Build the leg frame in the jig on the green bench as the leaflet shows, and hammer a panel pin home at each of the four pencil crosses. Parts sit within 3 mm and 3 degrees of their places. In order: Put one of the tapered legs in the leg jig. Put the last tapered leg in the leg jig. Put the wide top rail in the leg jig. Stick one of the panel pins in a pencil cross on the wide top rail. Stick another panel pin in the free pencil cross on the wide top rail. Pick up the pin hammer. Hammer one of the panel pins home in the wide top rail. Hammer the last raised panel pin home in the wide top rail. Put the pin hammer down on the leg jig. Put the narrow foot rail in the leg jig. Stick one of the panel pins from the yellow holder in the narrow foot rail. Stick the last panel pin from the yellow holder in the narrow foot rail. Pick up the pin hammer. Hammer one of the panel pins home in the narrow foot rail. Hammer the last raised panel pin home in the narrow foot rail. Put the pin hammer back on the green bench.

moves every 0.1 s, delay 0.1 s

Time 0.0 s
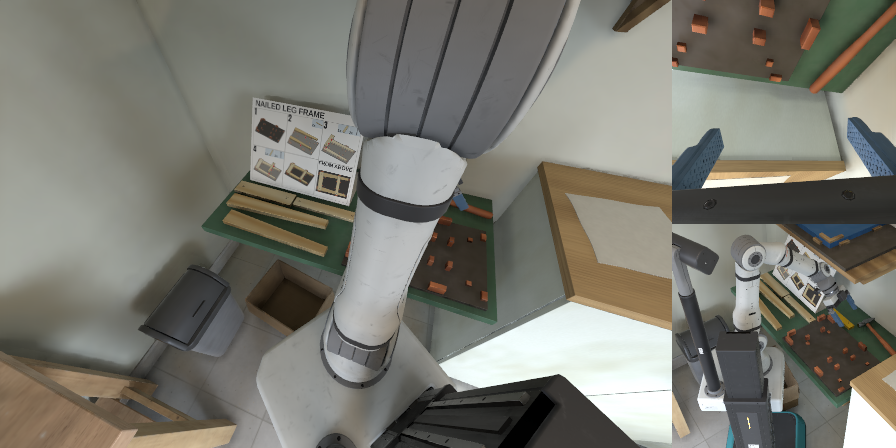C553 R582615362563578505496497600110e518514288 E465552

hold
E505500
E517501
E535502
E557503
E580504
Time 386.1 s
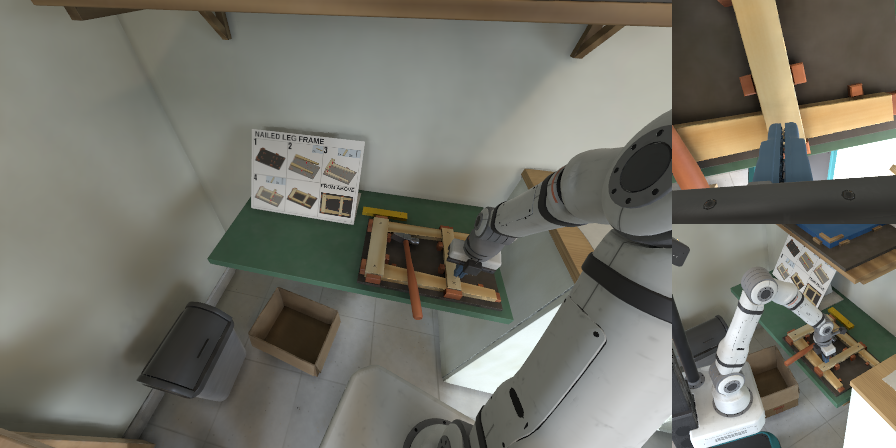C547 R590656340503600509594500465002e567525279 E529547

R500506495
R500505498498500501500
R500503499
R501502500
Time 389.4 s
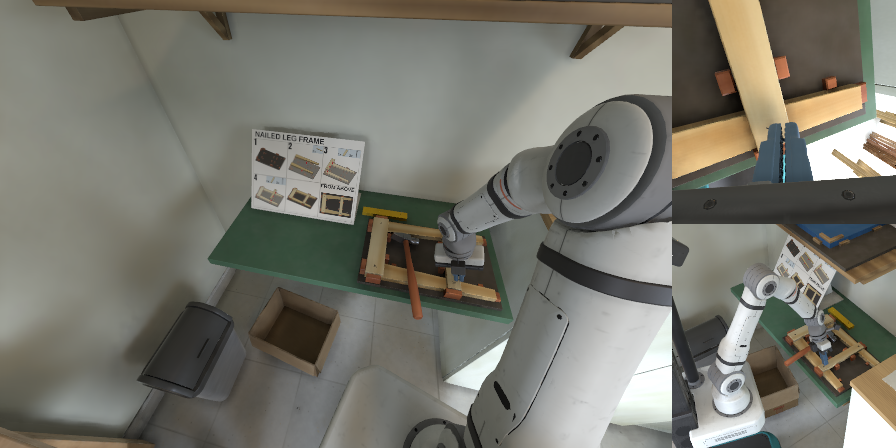C547 R592658339536593493587464467002e560528288 E529547

R503507499497500492500
R503507499497500493500
R502507499498500495500
hold
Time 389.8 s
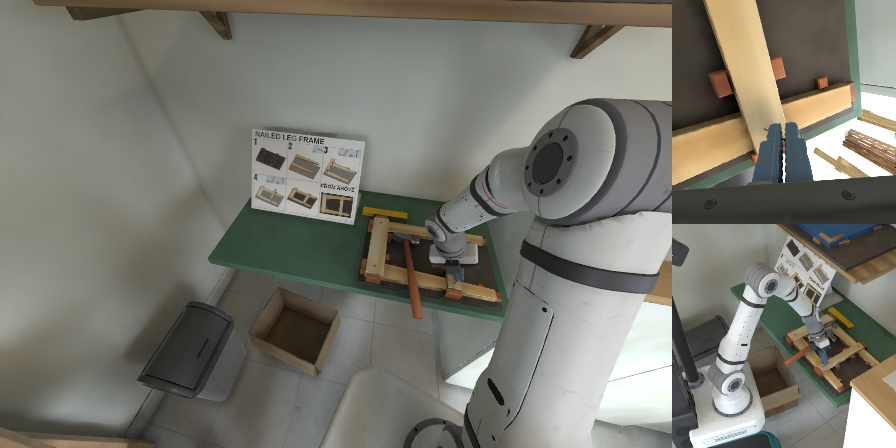C547 R592658339544589489584455469002e558530291 E529547

hold
hold
hold
R502508499499500498500
R502508499498500495500
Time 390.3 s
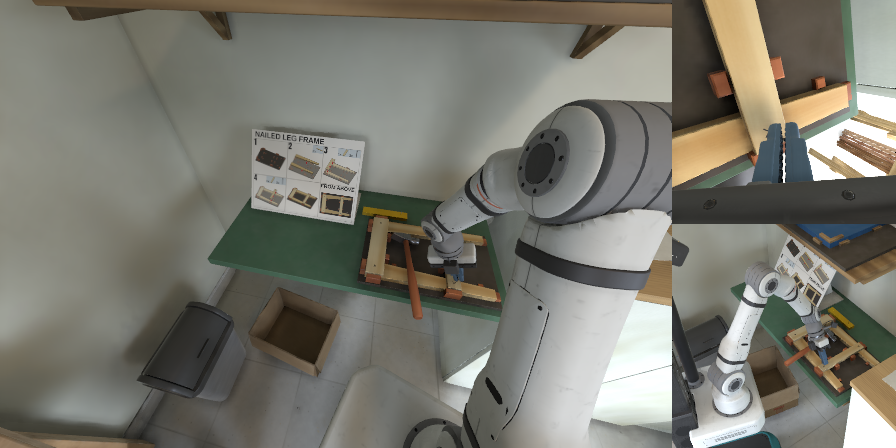C547 R592658339546588489582453469002e558530292 E529547

R501508499497500492500
R501508499497500492500
R502508499497500493500
R502509500497500494500
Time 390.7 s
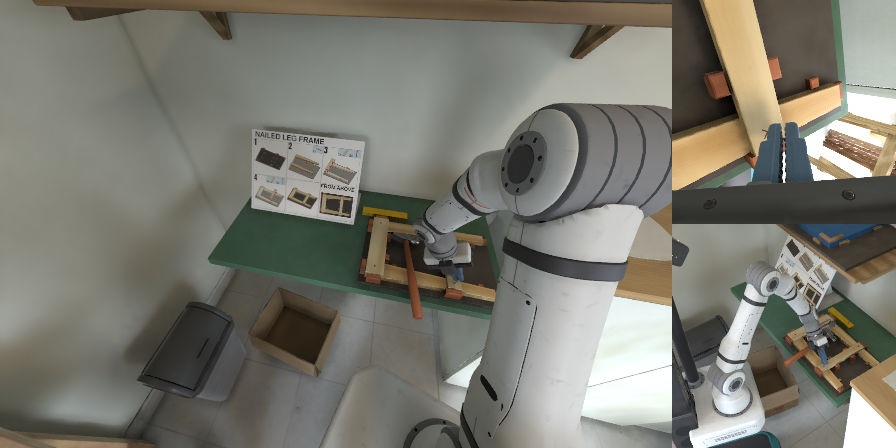C547 R592658339556582486577443471003e555532295 E529547

R502509500498500496500
hold
hold
hold
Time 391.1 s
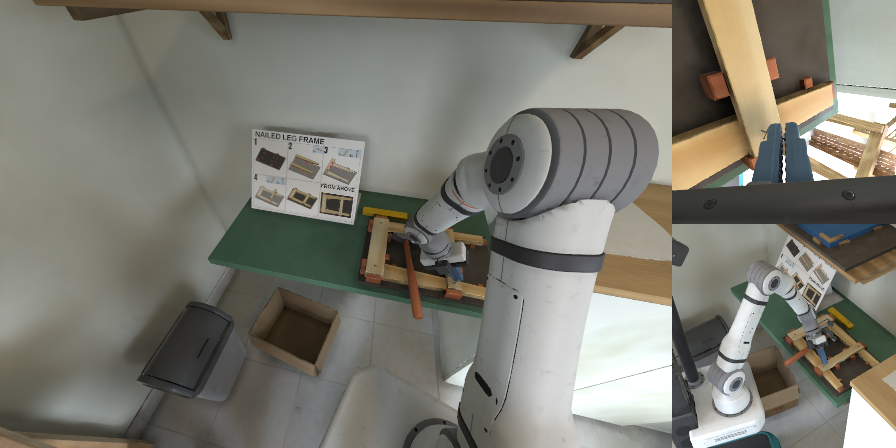C547 R592658339560578484573438473003e554534297 E529547

hold
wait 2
R501508499
R500507499
hold
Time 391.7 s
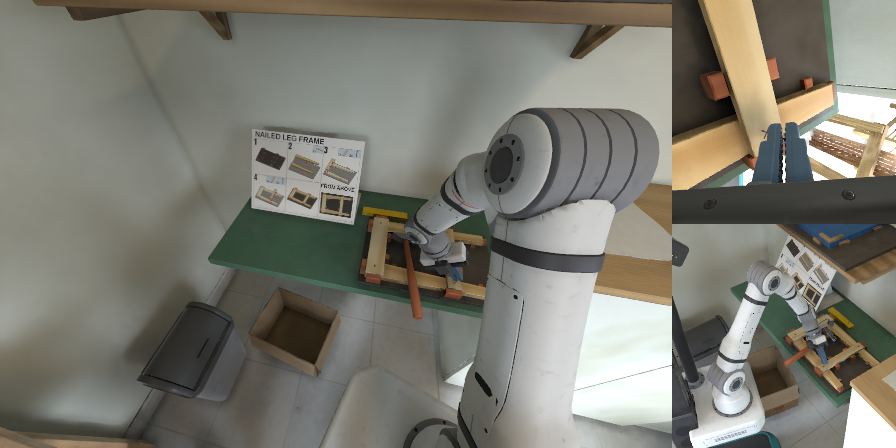C547 R592658339560578484573438472003e554533297 E529547

R501507499
hold
hold
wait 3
R502508499
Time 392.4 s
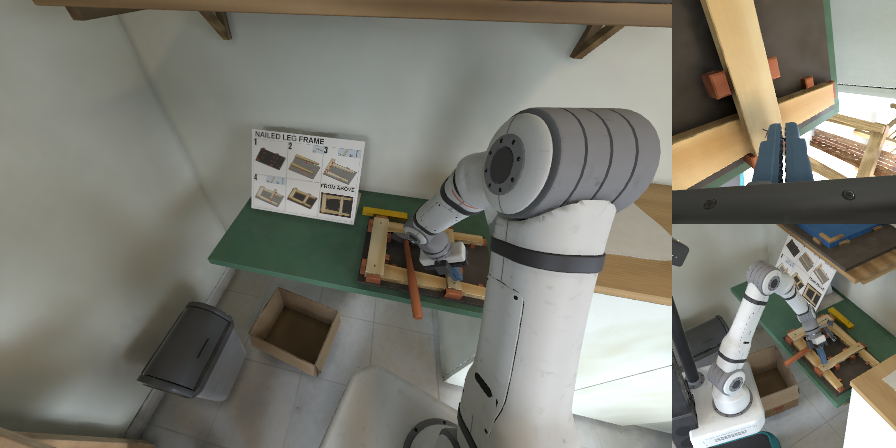C547 R592658339560578484573438472003e554533297 E529547

R502510499
R502510499
R502511499
R502511499
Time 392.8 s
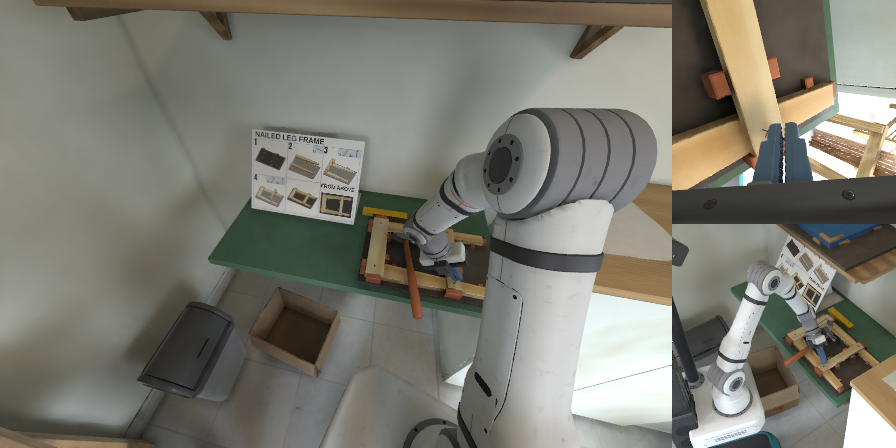C547 R592658339561578484573438472002e554534297 E529547

hold
R502512499
hold
hold
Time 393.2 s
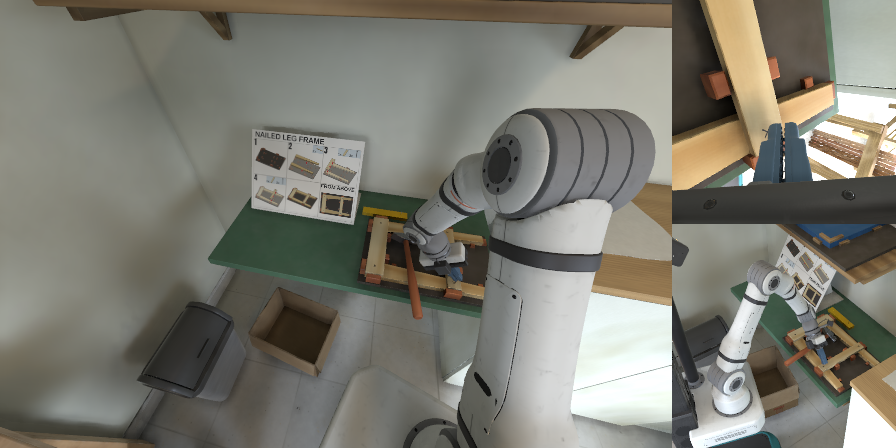C547 R592658339561578484573437472002e554534298 E529547

hold
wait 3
R502510499
R502508500
hold
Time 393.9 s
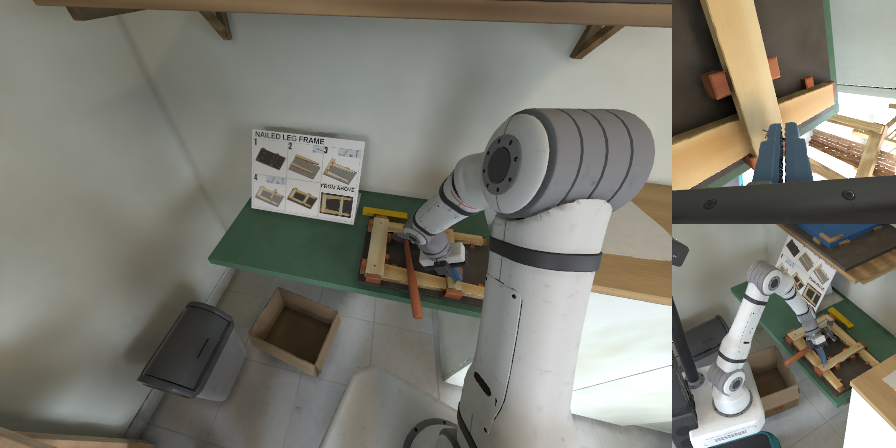C547 R592658339561578484573437473002e554534298 E529547

hold
hold
hold
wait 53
R502506500502500507500
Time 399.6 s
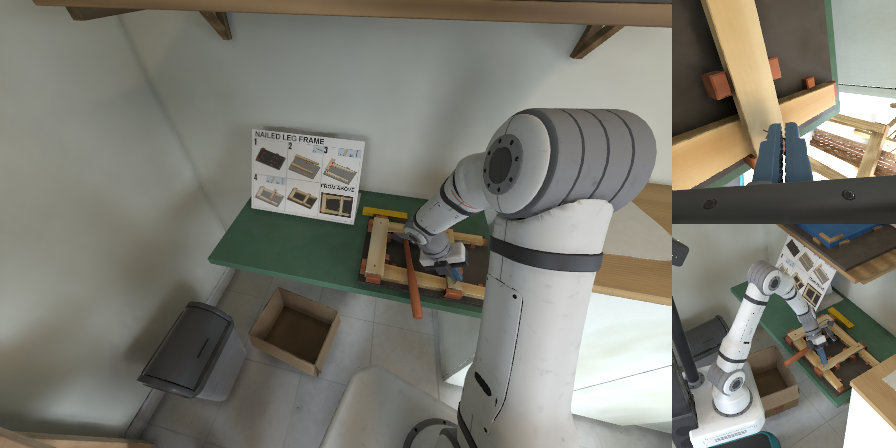C547 R592658339560578484573438472002e554534297 E529547

R501506500505500514500
R501506499507500518500
R500506499507500519500
R500505499506500518500
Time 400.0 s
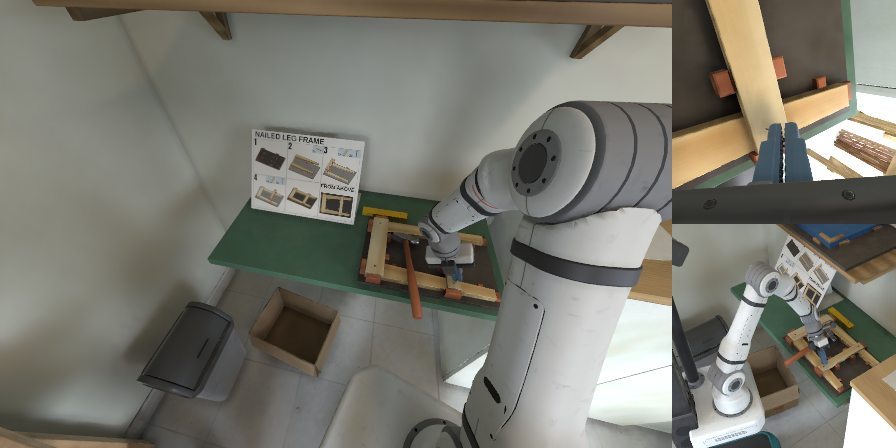C547 R591659339542590490585457468002e558529290 E529547

R500505499506500518500
R500504500506500517500
R500502500506500517500
R499502500506500516500
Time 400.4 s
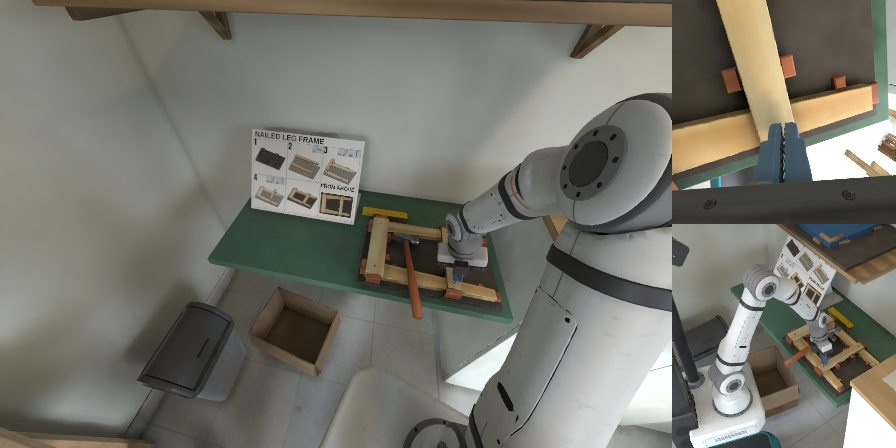C547 R591659339522597497591478466001e562527285 E529547

R499501500506500514500
R499500500505500511500
R499500500503500508500
hold
